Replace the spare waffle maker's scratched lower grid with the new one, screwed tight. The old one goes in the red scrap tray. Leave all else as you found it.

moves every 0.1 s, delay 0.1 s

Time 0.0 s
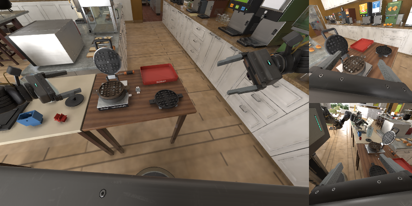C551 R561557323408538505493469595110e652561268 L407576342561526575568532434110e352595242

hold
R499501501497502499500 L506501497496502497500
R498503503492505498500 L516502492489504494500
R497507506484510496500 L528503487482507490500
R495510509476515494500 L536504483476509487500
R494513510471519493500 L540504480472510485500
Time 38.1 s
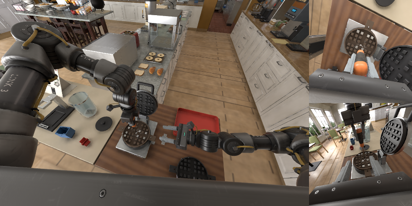C551 R510629302409528529531500595054e635594278 L469630318498600499514501599029e418533329

L500499499500564500500e503496499
L500500499500565500500
L500500500500564500500
L499500500500564500500e499497499
L499500500500564500500
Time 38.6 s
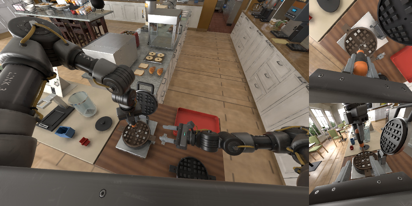C551 R510628302409528529531500595054e635594279 L470629318498600501594501533029e419531328

L499499499500565500500
L500500499500564499500
L500500500500564500500e496498499
L499500500500564500500
L499499500500563500500
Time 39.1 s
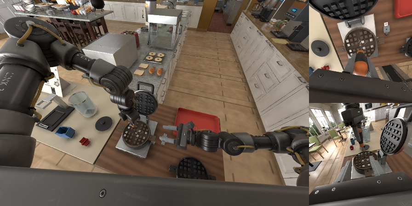C551 R510628302409528529531500595054e635594279 L469630318501600502573501431029e417531328

L500499500500564500500e495499499
L500500500500565500500
L500500500500565500500
L500501500500560500500e499499500
L500504501500540500500
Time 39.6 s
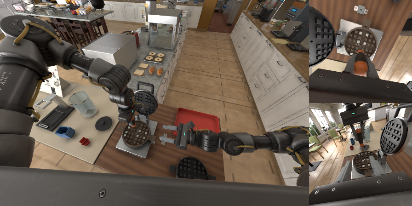C551 R510628302409528529531500595054e635594279 L469630318502600501463501407029e416530328

L500507500500514500500
L500507499499479500500
L500503500500454500500
L500501500500440500500e503501500
L500501499500436500500
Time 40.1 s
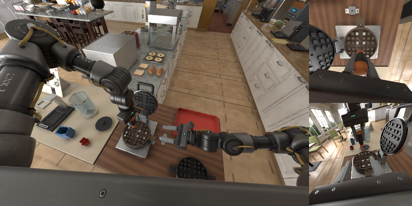C551 R510629302409528529531500595054e635594278 L469632318502600500449501414029e416532328

L500501499500436500500
L500501500500436500500
L500501500500435500500e505500501
L500501500500435500500
L500501500500436500500
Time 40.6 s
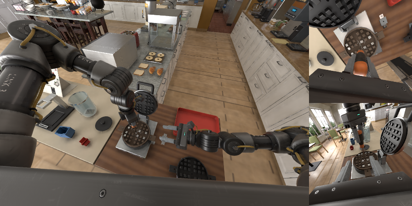C551 R510628302409528529531500595054e635594279 L469632318501600502560501420029e417532328

L500501500500436500500
L500501500500435500500e505501501
L500501500500435500500
L500501500500436500500
L500501500500436500500
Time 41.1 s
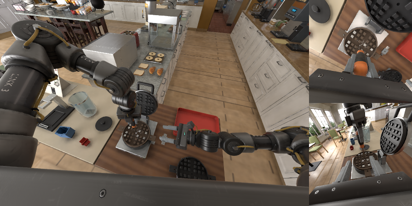C551 R510629302409528529531500595054e635594279 L469632318499600502599501517029e419533329

L500501500500436500500e502502500
L500501500500436500500
L500501500500436500500
L500501501500435500500
L499501501500436500500e495504500
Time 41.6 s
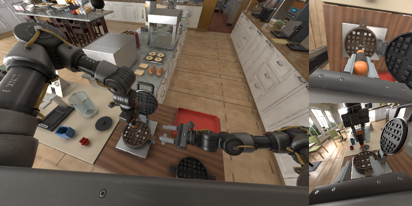C551 R510628302409528529531500595054e635594279 L470631318498600500531501595029e419534329

L499501500500436500500
L499501500500436500500
L499500500500439500500e496503499
L499496500500460500500
L499492500500487500500
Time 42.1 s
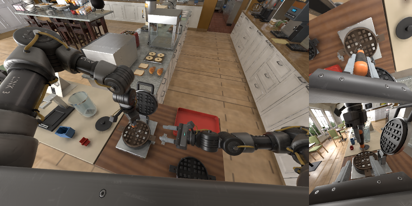C551 R510628302409528529531500595054e635594279 L469631318499600498431501572029e416536329

L500492500500521500500
L501496500500547500500
L501499499500562500500
L501500500500564500500e505495501
L500500500500564500500
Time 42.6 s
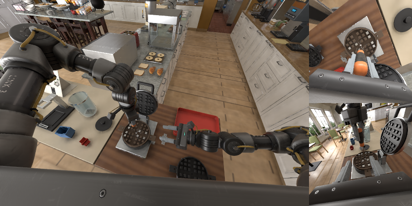C551 R510628302409528529531500595054e635594279 L469629318498600498461501592029e417534329

L500500500500563500500
L500500499500564500500e504496500
L500499499501564500500
L500499499501565500500
L500500499500564500500e501496499
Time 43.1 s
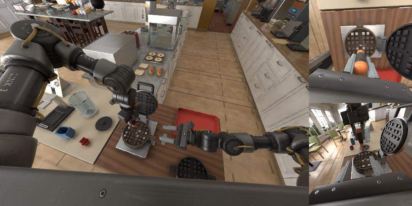C551 R510629302409528529531500595054e635594279 L470630318498600501563501577029e419532329

L499500499500563500500
L499500500500564500500
L499499500500564500500
L500499500500565500500e497498499
L500499500500565500500
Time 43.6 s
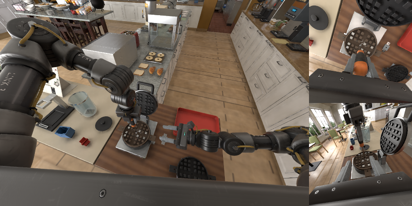C551 R510628302409528529531500595054e635594279 L469629318499600502598501480029e418531328

L500500500500564500500
L500500499500564500500e496499499
L499500500500565500500
L499499500500565500500
L499500500500563500500e496499499
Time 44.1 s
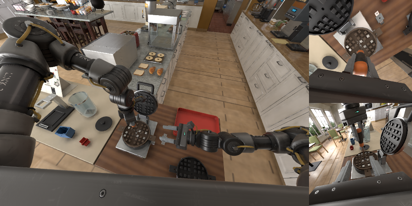C551 R510629302409528529531500595054e635594279 L469630318502600502526502404029e416531328

L500500500500564500500
L500500501500561500500
L500499500500541500500
L500499500
hold
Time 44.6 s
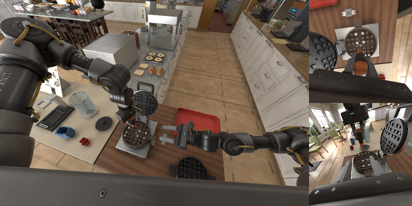C551 R510629302409528529531500595054e635594279 L469630318503600500438501422029e415531328

hold
L500505500
L500508500500497500500
L500507500500476500500e503504501
L500502500500453500500e504501500
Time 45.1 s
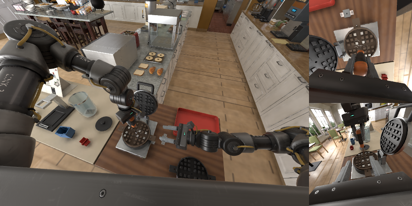C551 R510629302409528529531500595054e635594279 L469632318503600500435501424029e415533328

L500501499500439500500
L500501499500437500500
L500501500500436500500e503501501
L500501500500436500500
L500501500500435500500
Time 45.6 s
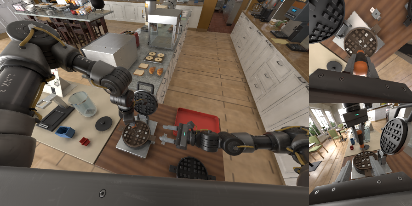C551 R510628302409528529531500595054e635594279 L469631318502600502521501402029e416533328

L500501500500436500500
L500501500500436500500e505501501
L500501500500435500500
L500501500500435500500
L500501500500435500500e503502501
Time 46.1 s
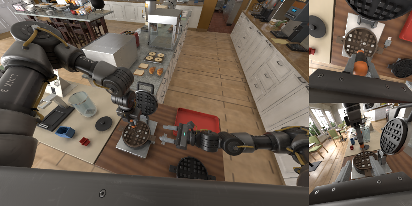C551 R510629302409528529531500595054e635594279 L469631318499600502599501484029e418533329

L500501500500436500500
L500501500500436500500
L500501500500436500500
L500501501500436500500e500502500
L500501501500436500500
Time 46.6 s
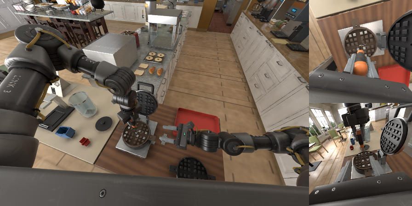C551 R510629302409528529531500595054e635594279 L469632318498600500560501580029e418535329

L500501500500436500500
L500501500500436500500
L499501500500435500500e494503500
L499501500500435500500
L499500500500439500500
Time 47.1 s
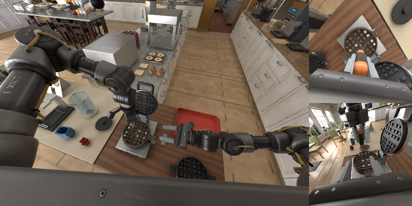C551 R510629302409528529531500595054e635594279 L469632318498600498456501590029e417537329

L499496500500460500500
L499492500500487500500
L500492500500521500500e502490499
L501496500500547500500e505492500
L501499499500561500500e507494500
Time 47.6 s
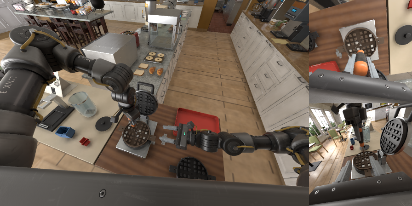C551 R510629302409528529531500595054e635594278 L469630318499600498434501575029e415536328

L501500499500564500500
L500500500500564500500
L500500500500564500500
L500500499500564500500e504495500
L500499499500564500500
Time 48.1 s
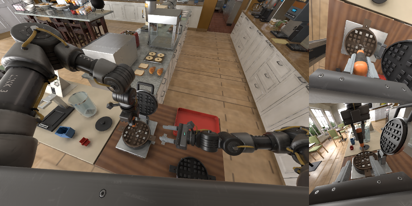C551 R510629302409528529531500595054e635594278 L470629318498600499535501594029e418534329

L500499500501564500500
L500499500500564500500e499498500
L499500499500565500500
L499500499500564500500e499496499
L499501499500564500500
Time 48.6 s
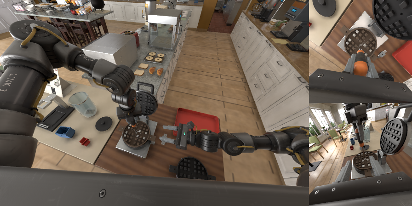C551 R510629302409528529531500595054e635594278 L469629318498600502597501522029e418533329

L500499500500565500500
L500499500500565500500
L500500500500564500500e496498499
L499500500500564500500
L499499500500563500500
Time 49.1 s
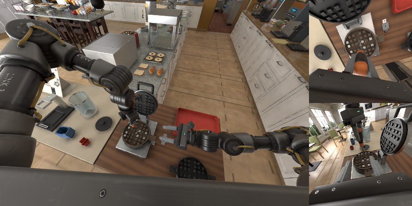C551 R510629302409528529531500595054e635594279 L469630318501600502556501417029e417532328

L500499500500564500500e496498499
L500500500500565500500
L500500501500565500500
L500500500499561500500e499499499
L500504500500540500500
